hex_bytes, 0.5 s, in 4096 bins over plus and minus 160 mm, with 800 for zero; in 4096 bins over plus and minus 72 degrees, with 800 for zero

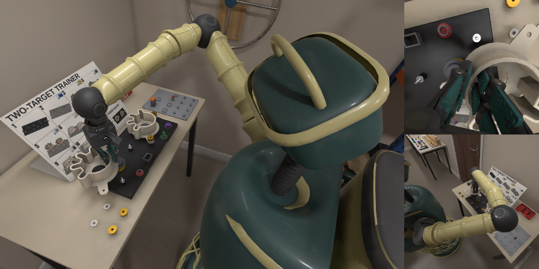R -269 606 468, 0 100 0, -74 0 -67, 12. Base. Camera 737, 7 70 71, 100 -9 0

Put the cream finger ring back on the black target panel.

6C54DE857800800800FFF800800800
